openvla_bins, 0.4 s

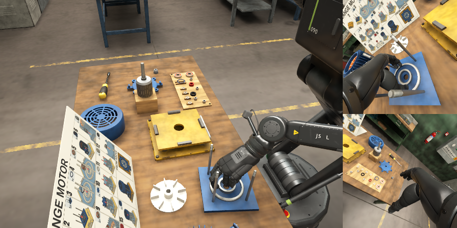R 180 -513 1105, 1 77 64, -98 14 -15, 96, tips 15 -12 123, 21 106 124, 4 106 125, -13 107 122, -28 104 102. L 171 201 783, 2 77 64, 95 -21 22, 62, tips 15 -9 125, 24 -85 125, 6 -85 125, -10 -40 66, -22 -39 59. Base. Camera 702, -1 -77 -64

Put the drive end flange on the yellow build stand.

128 128 128 128 128 128 255 128 128 128 128 128 128 128 128 128 128 128 128 128 128 128 127 137 136 128 128 128 165 128 128 128 128 128 128 128 128 128 128 128 128 128 128 128 128 128 128
